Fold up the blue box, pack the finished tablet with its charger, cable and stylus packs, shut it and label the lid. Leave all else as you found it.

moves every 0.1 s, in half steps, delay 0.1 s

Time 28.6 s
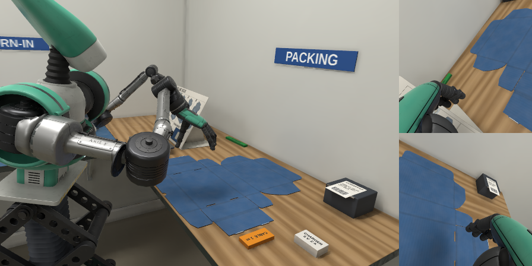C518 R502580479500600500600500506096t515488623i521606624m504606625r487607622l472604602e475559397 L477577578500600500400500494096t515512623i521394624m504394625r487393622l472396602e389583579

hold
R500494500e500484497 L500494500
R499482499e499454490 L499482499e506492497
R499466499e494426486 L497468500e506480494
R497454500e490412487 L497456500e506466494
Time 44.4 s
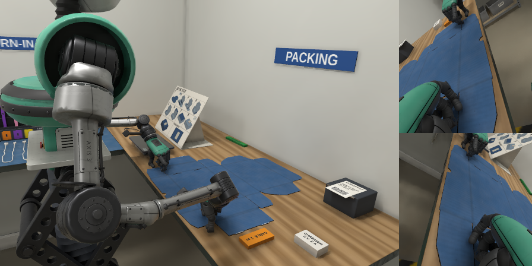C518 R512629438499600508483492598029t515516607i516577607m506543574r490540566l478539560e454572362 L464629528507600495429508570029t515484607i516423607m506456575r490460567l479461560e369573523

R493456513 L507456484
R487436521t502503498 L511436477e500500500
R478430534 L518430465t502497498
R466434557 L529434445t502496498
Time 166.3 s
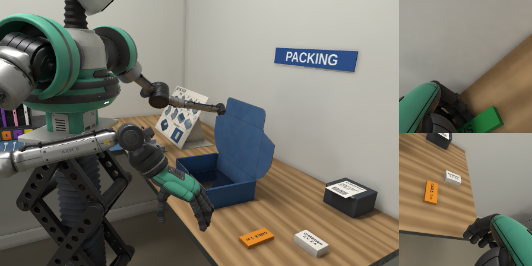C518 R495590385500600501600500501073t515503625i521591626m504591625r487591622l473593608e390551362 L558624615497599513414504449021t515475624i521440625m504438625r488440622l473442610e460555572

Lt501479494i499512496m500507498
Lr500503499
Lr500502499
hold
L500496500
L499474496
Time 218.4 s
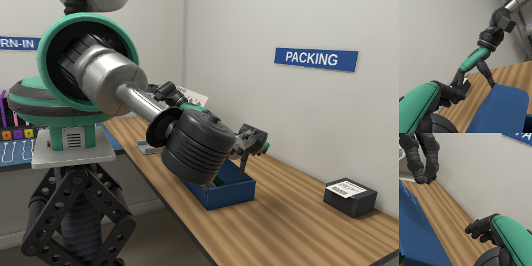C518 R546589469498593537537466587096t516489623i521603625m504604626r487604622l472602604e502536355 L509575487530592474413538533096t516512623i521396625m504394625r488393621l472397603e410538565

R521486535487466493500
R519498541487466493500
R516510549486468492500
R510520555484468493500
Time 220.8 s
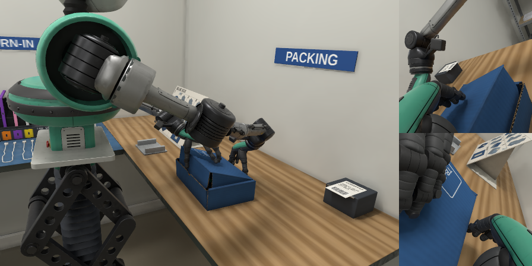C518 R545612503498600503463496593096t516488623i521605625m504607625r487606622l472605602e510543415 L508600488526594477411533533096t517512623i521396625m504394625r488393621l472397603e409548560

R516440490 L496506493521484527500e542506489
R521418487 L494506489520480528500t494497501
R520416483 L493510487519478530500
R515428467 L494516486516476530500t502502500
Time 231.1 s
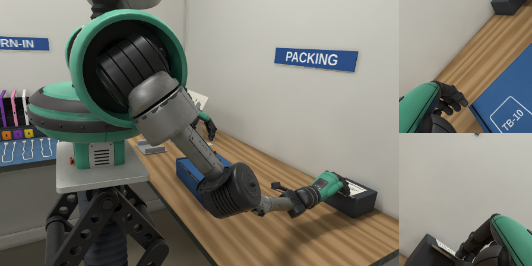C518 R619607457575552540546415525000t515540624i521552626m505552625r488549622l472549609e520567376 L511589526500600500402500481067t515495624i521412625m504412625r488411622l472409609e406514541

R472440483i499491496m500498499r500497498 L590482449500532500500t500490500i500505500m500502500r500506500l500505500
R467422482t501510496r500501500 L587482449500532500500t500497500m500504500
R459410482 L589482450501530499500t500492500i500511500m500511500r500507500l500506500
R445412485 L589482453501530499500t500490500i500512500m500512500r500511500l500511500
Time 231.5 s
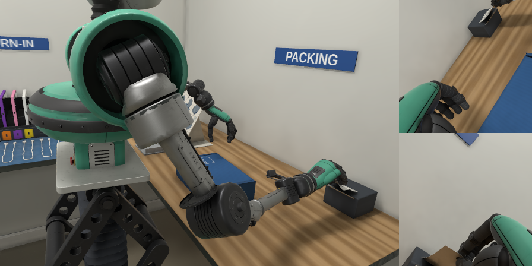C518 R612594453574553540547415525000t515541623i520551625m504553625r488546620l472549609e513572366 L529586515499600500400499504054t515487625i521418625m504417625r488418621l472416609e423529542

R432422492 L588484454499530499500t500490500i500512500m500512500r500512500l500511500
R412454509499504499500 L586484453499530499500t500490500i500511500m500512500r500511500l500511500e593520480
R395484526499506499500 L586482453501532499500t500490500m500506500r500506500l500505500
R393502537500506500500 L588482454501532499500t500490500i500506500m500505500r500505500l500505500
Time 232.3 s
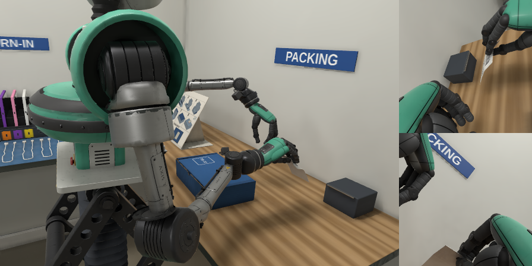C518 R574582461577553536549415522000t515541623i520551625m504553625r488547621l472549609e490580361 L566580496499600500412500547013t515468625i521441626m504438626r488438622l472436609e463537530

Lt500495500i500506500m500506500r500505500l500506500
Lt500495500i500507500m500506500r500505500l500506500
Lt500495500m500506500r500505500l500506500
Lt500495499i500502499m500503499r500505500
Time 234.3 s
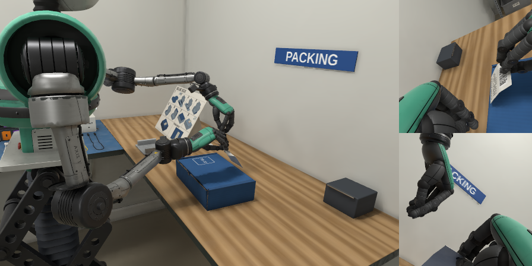C518 R524582486577553535548415521000t515541623i520551625m504553625r488547621l472549609e443582384 L526578516500600500414500551000t515445619i523453624m504449625r488449622l472447610e427537548

Lt504487493i498512494 B487516500
Lt504488494i497511495 B492510500
Lt503487493i496508496
hold
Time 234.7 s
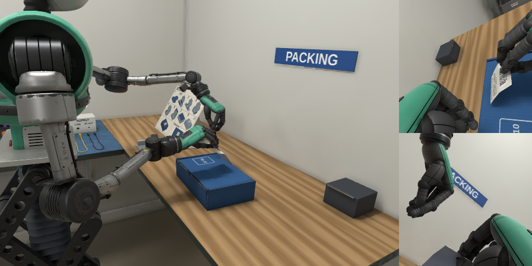C518 R517582489577553535548415521000t515541623i520551625m504553625r488547621l472549609e434582389 L519578520500600500414500551000t514444619i522454624m503450625r488449622l472447610e419537552

Lt504489494m502506497
Ri500492497m500496498 Lt504489494
Lt504488493i497509496m501507497
hold
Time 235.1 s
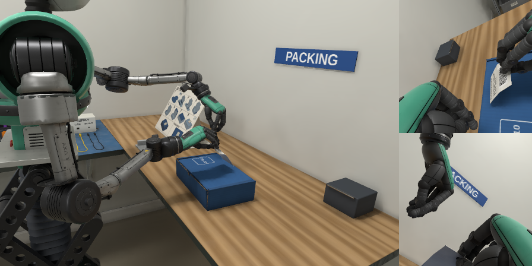C518 R518583489577553535548415521000t515541623i521551625m504553625r488547621l472549609e434582389 L520579520500600500414500551000t515444619i523454624m504449625r488449622l472447610e419537552

hold
Lt502492496i495506497m501505497
Lt502494497i495505498
Lt503493497i496507497
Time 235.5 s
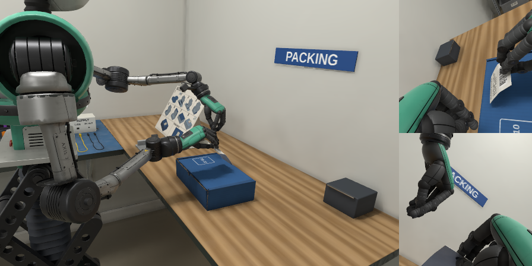C518 R518583489577553535548415521000t515541623i521551625m504553625r488547621l472549609e434582389 L519578520500600500414500551000t514443619i522453624m503450625r488449622l472447610e419537552

Lt504492496i498510495
Lt504494497i499509496m501505498
Lt504493496i499510495
Lt505491495i499511495m502506497
Li499510496
Lt505489494i500511495
Lt505490495i500510495
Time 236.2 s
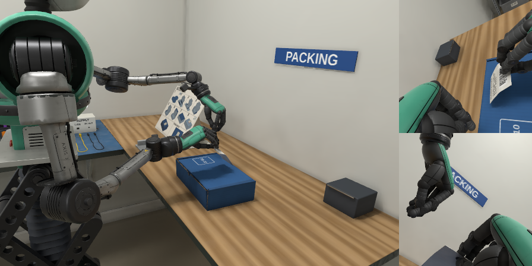C518 R518583489577553535548415521000t515541623i521551625m504553625r488547621l472549609e434582389 L519578520500600500414500551000t513443618i519453624m503449625r488449622l472447610e419537552

Lt504491495
Lt504488494i498510495m501507496
R500502500 Li499510495
R504514499
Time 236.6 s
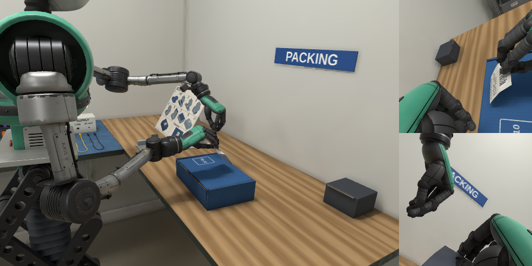C518 R518583489577553535548415521000t515541623i521551625m504553625r488547621l472549609e434582389 L519578520500600500414500551000t512443618i519454623m503449625r488449622l472447610e419537552

R507526499
R506534497
R501534496499500501500
R493532493
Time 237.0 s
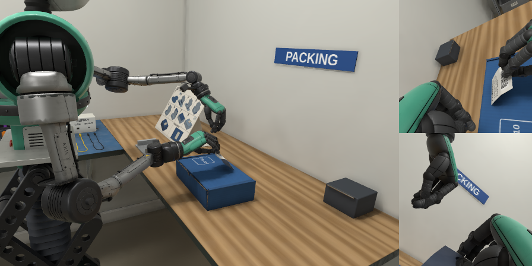C518 R519588489577553535548415521000t515541623i521551625m504553625r488547621l472549609e435581389 L519578520500600500414500551000t512443619i519454623m503449625r488449622l472447610e419537552

R484530490 L501502496
R479532490 L513520470
R480530492 L525542443
R483530492 L534554426
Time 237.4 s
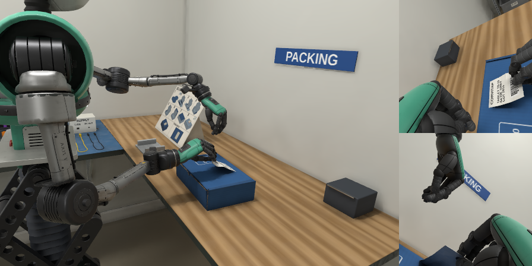C518 R516595487577553535549415522000t515541623i521551625m504553625r488547621l472549609e434581387 L521581516500600500414500551000t512443619i519454623m503449625r488449622l472447610e420537551

R483532492t502509497 L535556422
R483532492 L534556423
R486528492 L529556428
R490518496 L521552445
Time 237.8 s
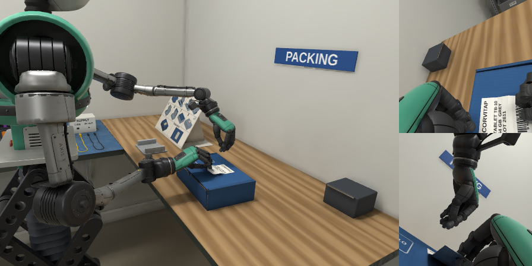C518 R512601485577553535549415522000t516541623i521551625m504552625r488547621l472549609e433581385 L528593500499600500414499551000t512443619i519454623m503449625r488449622l472447610e428542540

R496506499 L513546462
L507538482
L501530493
L500528500
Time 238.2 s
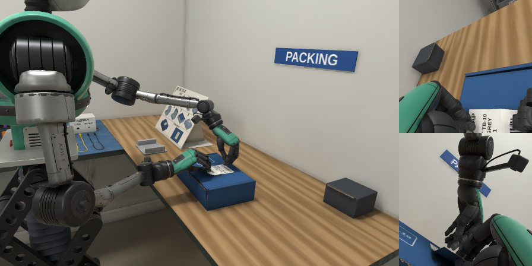C518 R512603485577553535549415522000t516540624i521551625m504552625r488548621l472549609e432581385 L531602493500600500414500551000t512443619i519454623m503449625r488449622l472447610e432545532

L499526501
L499516501
hold
hold
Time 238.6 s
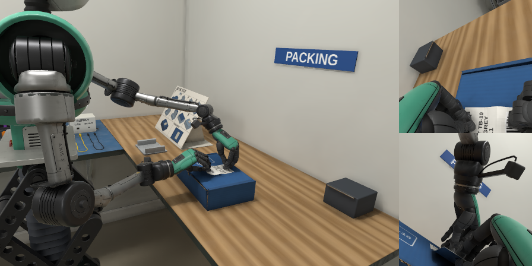C518 R512603485577553535549415522000t516540624i521551625m504552625r488548621l472549609e432581385 L531605493501600500414501551000t512443619i519454623m503450624r488449622l472447610e432546531

Rt501508498i499494498m500498499
Rt500503499i500498499m500499499
R500502500t500499500i500501500m500501500r500501500l500501500
Rt500499500i500501500m500501500r500502500l500502500
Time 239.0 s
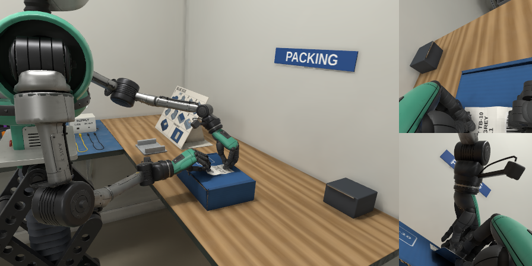C518 R511603485577553535549415522000t516540624i521552626m504553625r488548621l472549609e432581385 L531605493501600500414501551000t512443619i519454623m503450624r488449622l472447610e432546531

Rt500498500i500502500m500502500r500503500l500503500
Rt500497500i500503500m500503500r500503500l500503500
Rt500493500i500507500m500507500r500507500l499507500
Rt500488500i500511500m500510501r500514501l499516500
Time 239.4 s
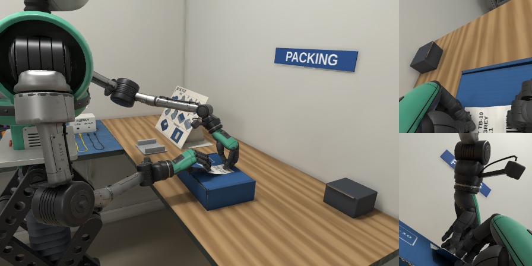C518 R511603485577553535549415522003t516537624i521554626m504555625r488551621l473552609e432581385 L531605493501600500414501551000t512443619i519454623m503450624r488449622l472447610e432546531

Rt499488500l500513500
Rt499490500 Lt505488493
R497500500t499492500l501503500
Rr499501500
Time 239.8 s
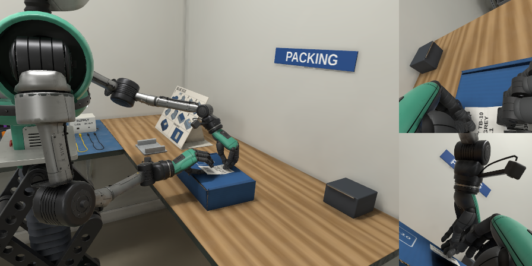C518 R512603485577553535549415522021t516528623i521564626m504564626r488564622l472566609e433581385 L531606493501600500414501551000t512443619i519454623m503450624r488449622l472447610e432546531

Rt499493501l500501500
Rt499493501 Lt505488494
R490500496t499495502i500501500m500501500r500501500l500501500
R466496480
R442488459t499493501i500504500m500504500r500504500l500504500 L496504501
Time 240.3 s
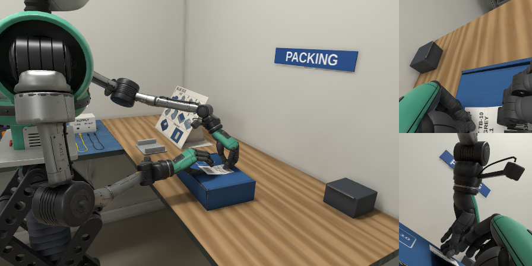C518 R511602485577553535549415521024t515526624i521565626m504565626r487565622l473568609e432581385 L531606493501600500414501551000t513443619i519455623m503450624r488449622l472447610e432546531

R450468439 L487492499
R476452428t500499500 L477480492e486494526
R503452421t501499500i500505500m500505500r500505500l500505500 L465484485
R518460416t501502500i500503500m500503500r500503500l500503500 L455500480
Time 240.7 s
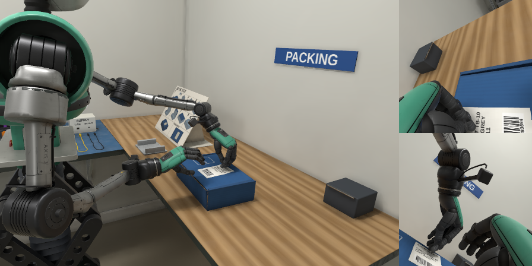C518 R503595472577554535549416522033t514521625i521569626m504569626r487569622l473571609e426578372 L528603492501600501414500551000t512443619i519454623m503449625r488449622l472447610e430546533

R529468414t500496500i500507500m500508500r500508500l500507500 L463520483
R534472412t500500499i500501500m500502500r500502500l500501500 L482524490
R541474411t500494500i500506500m500506500r500506500l500505500 L496518496
R545474412t500499500i499501500m500500499r500501500l500501500 L497508497
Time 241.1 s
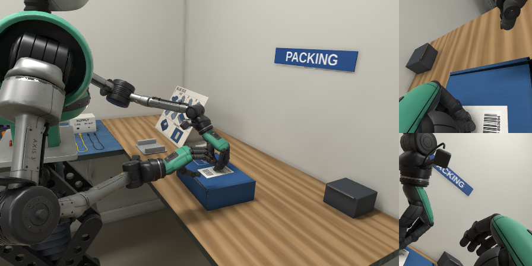C518 R509589454577554535549416522040t515520624i521574626m504575626r487575622l473577609e428570356 L522606490501600500414501551000t512443619i519455623m503450625r488449622l472447610e426548537

R545476412t500494500i500506500m500506500r500506500l500506500 L490494496
R541478419t500491500i500509500m500509500r500509500l500509500 L480482492499500501500
R525484449 L465482485
L452496480
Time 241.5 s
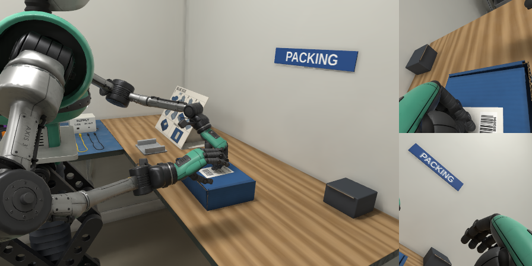C518 R518584436577553536549416522056t515512625i521583626m504583626r487583622l473586609e432557342 L519604488501600500414500551000t512443619i519454623m503449625r488449622l472447610e425549538

Rl500501500 L459514485
L480524494
L496518499
L500508500
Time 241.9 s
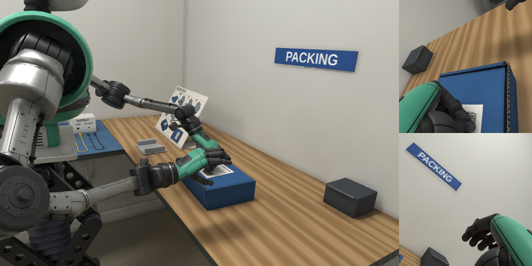C518 R518584436577553535549415522062t515508625i521585626m504585625r487586622l473588609e432555340 L513606486501600500414501551000t512443619i519455623m503450625r488449622l472447610e420551541

hold
hold
hold
L493466507t505493497i500507497m501505498
L487430518501498501500t505491496i500508497l500499500e493472533
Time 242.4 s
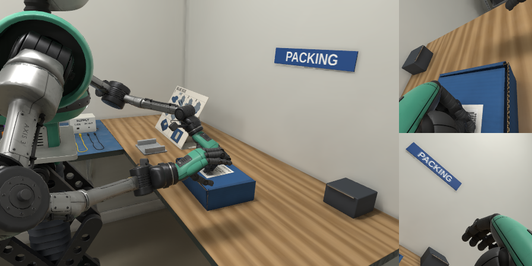C518 R518584436577553535549415522062t515508625i521585626m504585625r487586622l473588609e432555340 L513606486501600500414501551000t512443619i519455623m503450625r488449622l472447610e420551541

L475424543500492500500t504504501i501497500m501497499r499491501l498492502e475468548
L459450567500488500500t502527506i502474504m500480502r498478502l498481502
L451464581500486500500t501542507i501461503m501464502r499469501l500471500
L449468585499486501500i501466503m501469502r501479499l502480499
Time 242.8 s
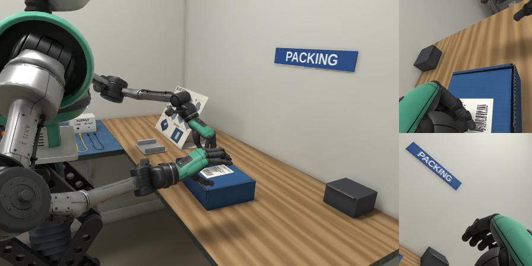C518 R518584436577553535549415522062t515508625i521585626m504585625r487586622l473588609e432555340 L507594493501600500412501547000t513443617i521452623m503446624r487440623l471438611e415546550

L449468585499486501500t503540505i500476501m502485500l502486498
L449468585500486503500i500492498m501495498r501493499l501492498
L449468585501486501500
L447470585500486500500
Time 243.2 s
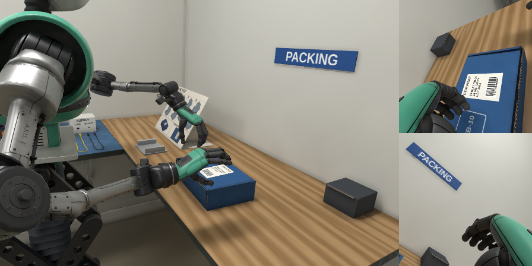C518 R518584436577553535549415522062t515508625i521585626m504585625r487586622l473588609e432555340 L497587511501600500407501537056t515489625i521418626m504417626r488418622l472415610e400541560

L447470585499488501500i500499500l500499500
L451472578500488503500
L470482550
L489494517
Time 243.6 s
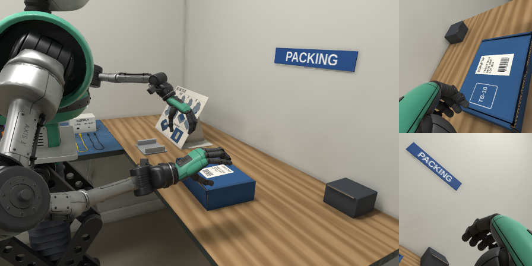C518 R518584436577553535549415522062t515508625i521585626m504585625r487586622l473588609e432555340 L486581528501600500404501528062t515492625i521414625m504414625r488414622l472412609e385534567

L501500501500500500500
L503500500
hold
hold
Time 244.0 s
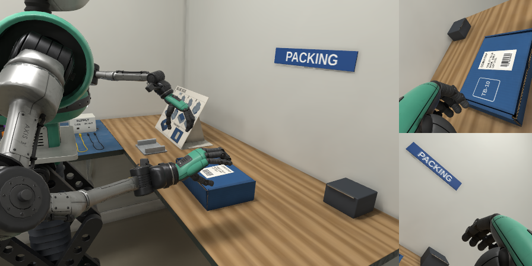C518 R518584436577553535549415522062t515508625i521585626m504585625r487586622l473588609e432555340 L485580531501600500404501527062t515492625i521415625m504414625r488414622l472412609e383533567

hold
hold
L497498500
hold
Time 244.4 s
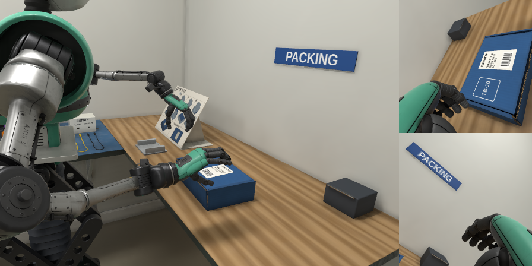C518 R518584436577553535549415522062t515508625i521585626m504585625r487586622l473588609e432555340 L485580531501600500404500527062t515492625i521415625m504414625r488414622l472412609e383533567

L500500500
hold
L500500500
hold
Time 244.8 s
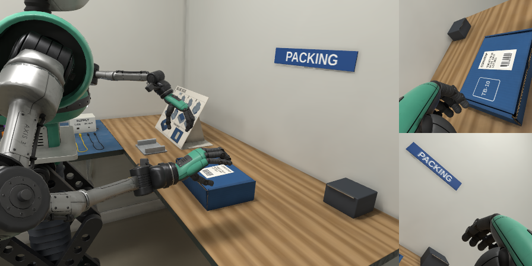C518 R518584436577553535549415522062t515508625i521585626m504585625r487586622l473588609e432555340 L485580531501600500404500527062t515492625i521415625m504414625r488414622l472412609e382533567

hold
hold
hold
hold
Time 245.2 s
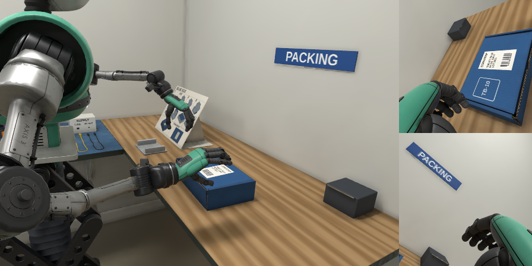C518 R518584436577553535549415522062t515508625i521585626m504585625r487586622l473588609e432555340 L484580531501600500404500527062t515492625i521415625m504414625r488414622l472412609e382533567

done
